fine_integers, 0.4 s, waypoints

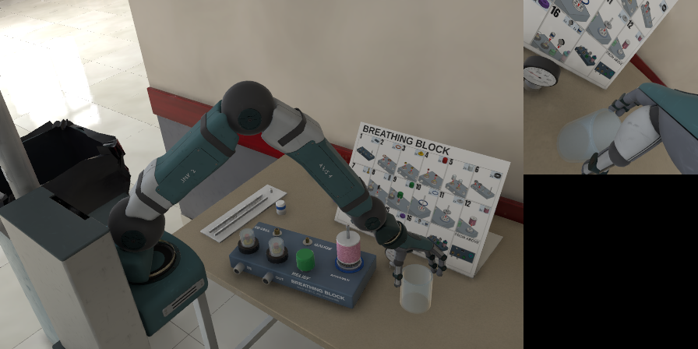R 493 -404 88, -9 -14 -99, 86 -51 -1, 85, tips 16 -1 125, 21 97 126, 4 100 125. Base. Camera -354 -816 996, 58 61 -54, 66 -74 -12
49334,-40432,8845,26518,15146,-2346,8489,1551,-123,12537,2123,9685,12647,438,10048,12544,0,0,0

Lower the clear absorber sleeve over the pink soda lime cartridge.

49365,-40479,8159,26509,15163,-2319,8138,1559,155,12499,2121,9483,12606,441,9570,12515,-2,1,0
